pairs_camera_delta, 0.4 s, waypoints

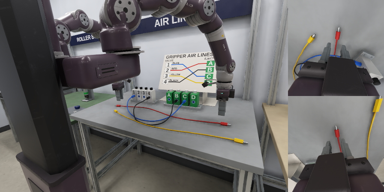R 390 77 728, 8 96 28, -53 28 -80, 35. L -183 18 1106, 8 96 27, 32 -28 90, 35. Base. Camera 1200, -8 -96 -28

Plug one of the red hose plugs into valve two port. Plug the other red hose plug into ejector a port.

R: position x=+11 y=+50 z=+2 rotation rx=-0.5 ry=+0.5 rz=+0.3 | L: position x=-15 y=+46 z=+24 rotation rx=+0.2 ry=-1.7 rz=-0.6
